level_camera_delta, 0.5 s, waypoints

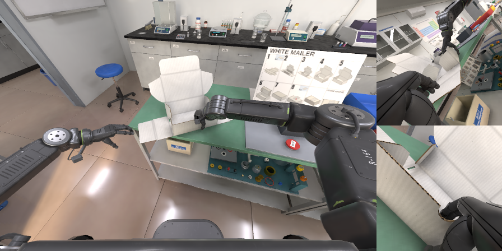R 57 460 419, 0 100 -2, -39 2 92, 41, tips 13 13 104, 17 70 105, 3 63 105, -11 59 102, -23 61 92. L -285 458 325, 41 88 25, -74 48 -47, 81, tips 13 9 104, 18 -88 105, 3 -88 105, -10 -89 102, -23 -86 87. Base. Head 0 48. Camera 1275, 0 74 67, 100 0 0

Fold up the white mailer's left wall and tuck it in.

R502512497496500498497t500501500i500494500m500500500r500501500l500500500 L507567495518491474500t500502500i500498500m500499500r500499500l499498500 B500500500 E499500
